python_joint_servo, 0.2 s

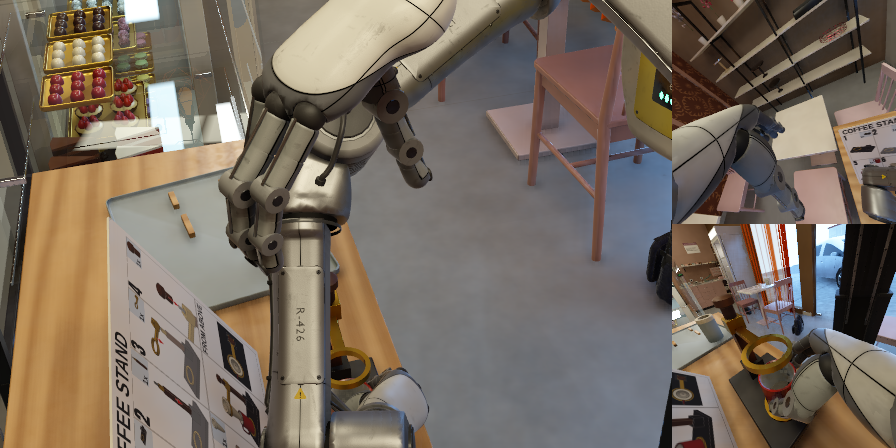R joints 78 14 -115 54 -73 103 60, 509 -149 67, 10 -68 -73, -99 -14 -1, 46, tips 13 19 134, 26 81 136, 6 81 135, -11 46 60. L joints 88 43 -43 106 66 -109 69, 663 96 565, 0 0 -100, -100 0 0, 104, tips 9 10 133, 25 -112 135, 7 -113 135, -11 -113 131. Torso joints 892. Base. Camera 921 519 899, -42 -69 -58, -83 56 -7
right.servo_j([1.364, 0.239, -1.999, 0.947, -1.267, 1.806, 1.045])
right.gripper.move(0.046)
right.move_thumb(0.013, 0.019, 0.134)
right.move_index(0.026, 0.081, 0.136)
right.move_middle(0.006, 0.081, 0.135)
right.move_ring(-0.011, 0.046, 0.060)
left.servo_j([1.539, 0.759, -0.751, 1.844, 1.150, -1.902, 1.207])
left.gripper.move(0.104)
left.move_thumb(0.009, 0.010, 0.133)
left.move_index(0.025, -0.112, 0.135)
left.move_middle(0.007, -0.113, 0.135)
left.move_ring(-0.011, -0.113, 0.131)
torso.move(0.892)
base.move(0.000, 0.000, 0.000)

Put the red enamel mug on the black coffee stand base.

right.servo_j([1.365, 0.239, -1.999, 0.953, -1.273, 1.801, 1.032])
right.gripper.move(0.031)
right.move_thumb(0.016, 0.062, 0.119)
right.move_index(0.023, 0.058, 0.130)
right.move_middle(0.006, 0.060, 0.128)
